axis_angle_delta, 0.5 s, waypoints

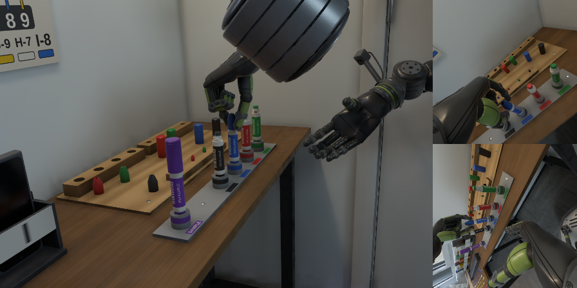R 232 113 833, -6 100 8, 61 10 -79, 96, tips 15 -12 123, 21 106 124, 4 106 125, -13 107 122, -28 104 102. L 357 243 852, 1 -3 -100, -97 -24 -1, 6, tips 6 -33 124, 24 -64 125, 7 -45 69, -10 -42 62, -21 -41 56. Camera -161 775 1045, 70 -65 -30, -70 -71 -6

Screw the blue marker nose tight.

right position: 0.0 0.0 0.0; thumb: 0.0 0.0 0.0
left position: 0.0 0.0 0.0; gripper: 0.0; thumb: 0.9 -1.1 -0.3; index: -0.8 1.2 -0.3; middle: 0.0 0.0 0.0; ring: 0.0 0.0 -0.1; little: 0.0 0.0 0.0
